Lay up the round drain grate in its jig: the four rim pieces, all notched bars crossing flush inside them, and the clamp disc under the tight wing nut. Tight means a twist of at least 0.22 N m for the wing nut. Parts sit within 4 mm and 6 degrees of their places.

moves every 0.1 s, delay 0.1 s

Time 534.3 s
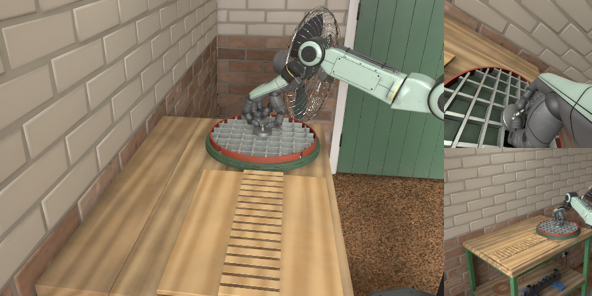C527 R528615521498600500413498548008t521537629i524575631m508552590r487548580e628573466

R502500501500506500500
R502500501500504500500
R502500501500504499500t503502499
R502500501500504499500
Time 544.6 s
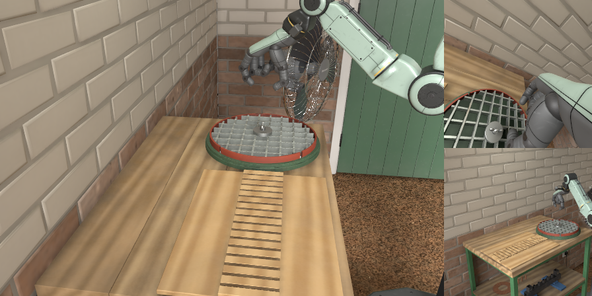C527 R526582520498600501414498551037t519518638i520595638m508553590r487548580e617571471

R499483498500495500500t501498503i500502504
R499487499499496500500t502498504i500502504
R498492500500497500500t501498503i500503505
R498495500500498500500t501496505i500506506
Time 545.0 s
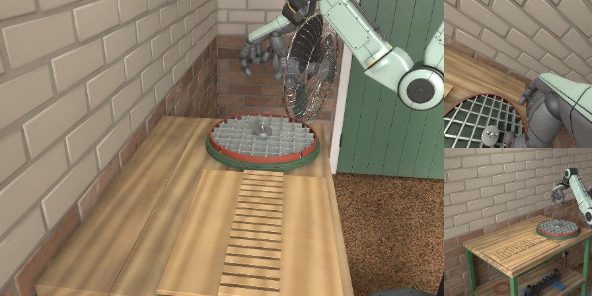C527 R526575519498600500410498543042t519514643i520598644m508553590r487548580e613569475

R499497500t497493504i500508504
Rt498490503i500509502
Rt500489501i500509500
Rt502488500i500510500
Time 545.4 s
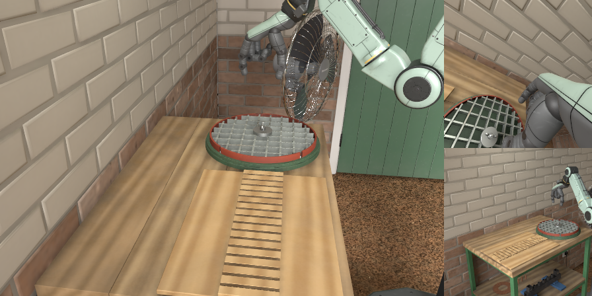C527 R525573519498600500409498542055t518506648i519608650m508553590r487548580e612569475

Rt501488500i500508500
Rt500489499i500510499
Rt500493499
hold
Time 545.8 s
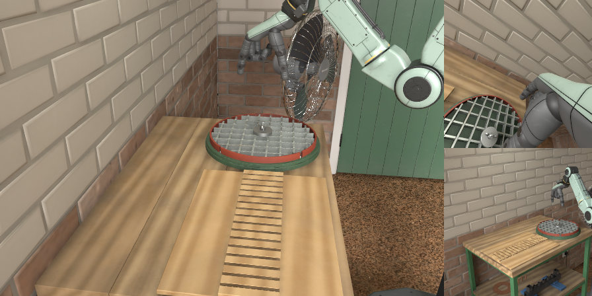C527 R525573519498600500409498542075t519492649i519619650m508553590r487548580e612569475

hold
hold
hold
hold
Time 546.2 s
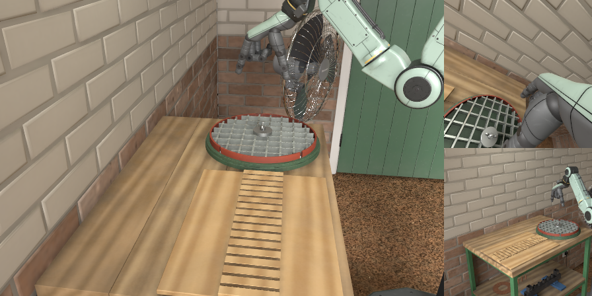C527 R525573519498600500409498542082t519487648i519625648m508553590r487548580e612569475

hold
hold
hold
hold
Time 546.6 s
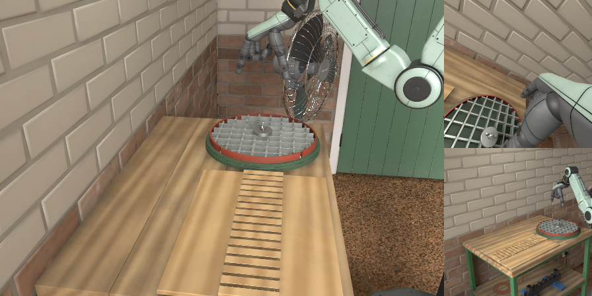C527 R525573519498600500409498542082t519487648i519625648m508553590r487548580e612569475

done
